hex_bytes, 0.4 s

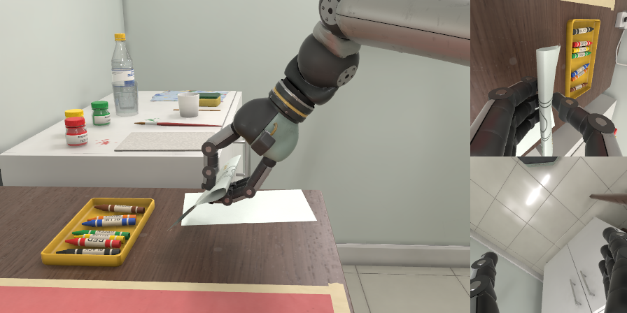R 424 82 1089, 0 100 0, -76 0 -65, 126, tips 0 -75 145, 23 74 147, 0 74 147, -23 74 147. L -29 245 654, -63 77 10, -75 -64 18, 0, tips 0 11 144, 23 -6 146, 0 -7 147, -23 -6 146. Camera 1088, 0 29 96, 100 1 0

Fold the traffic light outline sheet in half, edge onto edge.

80580D7FE8008007FE0008008008008008008008008008008008008009417B37F04EC8A76D7FFF800800800800800800800800800800800800
